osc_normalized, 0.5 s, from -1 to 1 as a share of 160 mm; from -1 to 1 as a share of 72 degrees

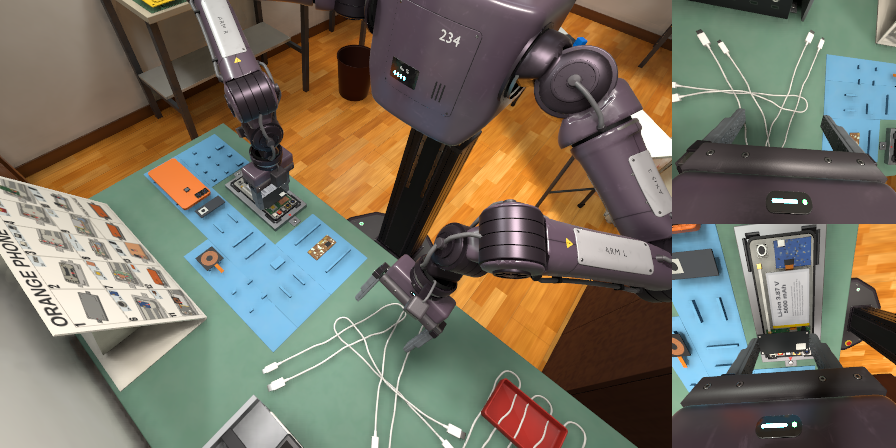R 378 -179 52, 1 0 -100, -100 -1 0, 71. L 450 224 125, 39 -15 -91, -3 -99 15, 110. Base. Camera 677 269 719, -43 -35 -83, -69 72 6

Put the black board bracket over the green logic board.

[-0.040, 0.016, -0.067, 0.000, 0.000, 0.000, -0.13, 0.002, 0.002, -0.001, 0.000, 0.000, 0.000, -1.00, 0.000, 0.000, 0.000]
